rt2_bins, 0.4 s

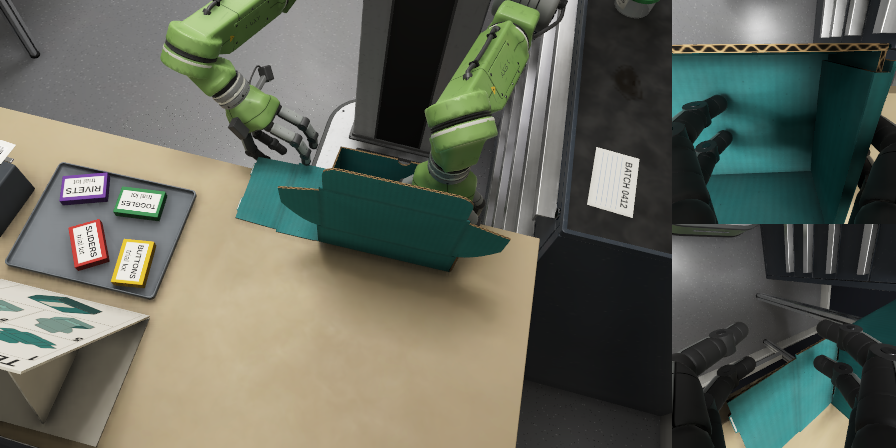R 421 -145 4, 3 61 -79, 3 79 61, 59, tips 18 -39 146, 18 37 146, -18 36 146, -18 -36 146. L 489 122 19, 1 4 -100, 0 100 4, 100, tips 18 58 147, 18 -58 147, -18 -58 147, -18 58 147. Base. Camera 965 71 841, -45 -11 -88, -27 96 2

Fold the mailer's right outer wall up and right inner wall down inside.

0 139 160 147 151 127 129 163 128 132 128 128 122 127 128 122 127 128 133 127 128 127 128 128 128 128 61 128 128 128 128 128 128 128 129 127 128 128 128 128 128 128
